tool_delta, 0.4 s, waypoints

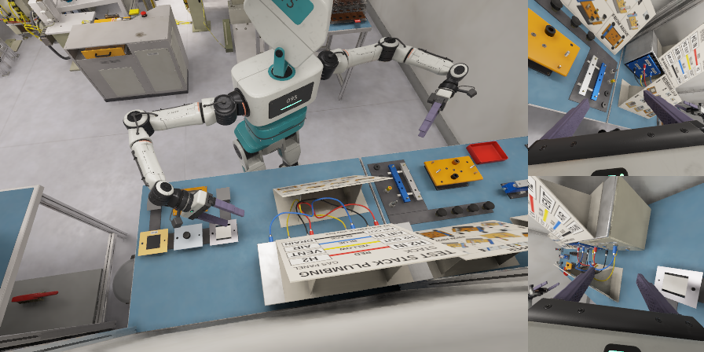R -124 834 264, 77 63 -11, -64 76 -10, 98. L 679 835 649, -41 60 -69, -52 -77 -37, 128. Base. Camera 1060, -1 89 46, 100 1 0

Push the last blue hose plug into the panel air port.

R485506459500499500529 L500501499500500500500 B500500500
